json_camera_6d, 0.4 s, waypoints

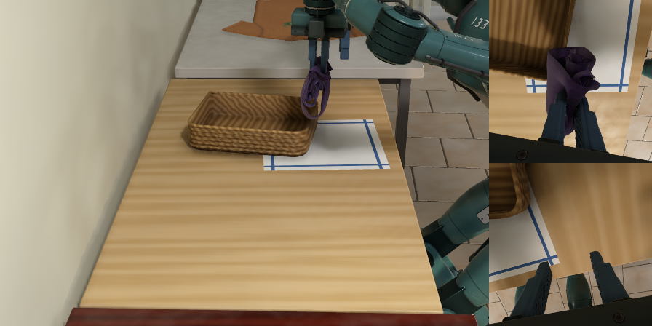R 240 -271 1905, 2 90 44, 7 -44 90, 46. L 156 -203 1673, 2 90 44, 97 9 -23, 12. Base. Camera 758, -2 -90 -44
{"right": {"position": [0.240, -0.271, 1.905], "rotation": [-0.997, -0.012, 0.073, 0.071, -0.438, 0.896], "gripper": 0.046}, "left": {"position": [0.156, -0.203, 1.673], "rotation": [0.244, -0.428, 0.870, 0.970, 0.092, -0.227], "gripper": 0.012}, "base": [0.000, 0.000, 0.000]}

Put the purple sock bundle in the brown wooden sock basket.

{"right": {"position": [0.241, -0.271, 1.904], "rotation": [-0.997, -0.016, 0.079, 0.078, -0.439, 0.895], "gripper": 0.046}, "left": {"position": [0.156, -0.204, 1.672], "rotation": [0.244, -0.429, 0.870, 0.970, 0.092, -0.226], "gripper": 0.010}, "base": [-0.002, -0.017, 0.013]}
